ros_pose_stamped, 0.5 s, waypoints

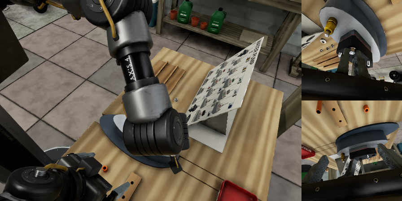R 469 -9 992, 17 56 -81, -96 29 0, 110. L 544 159 947, -23 41 -88, -88 -48 1, 12. Base. Camera 602 -128 1468, -18 61 -77, 94 34 5
right_pose: {position: {x: 0.4692, y: -0.0087, z: 0.9919}, orientation: {x: -0.565, y: 0.765, z: 0.185, w: 0.249}}
right_gripper: {position: 0.1099}
left_pose: {position: {x: 0.5442, y: 0.1590, z: 0.9470}, orientation: {x: -0.833, y: 0.497, z: 0.210, w: 0.121}}
left_gripper: {position: 0.0121}
base: {forward: 0.0000, left: 0.0000, turn_left: 0.000}

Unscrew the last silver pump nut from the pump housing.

right_pose: {position: {x: 0.4687, y: -0.0088, z: 0.9920}, orientation: {x: -0.565, y: 0.765, z: 0.185, w: 0.249}}
left_pose: {position: {x: 0.5435, y: 0.1589, z: 0.9469}, orientation: {x: -0.917, y: 0.317, z: 0.228, w: 0.079}}
left_gripper: {position: 0.0001}
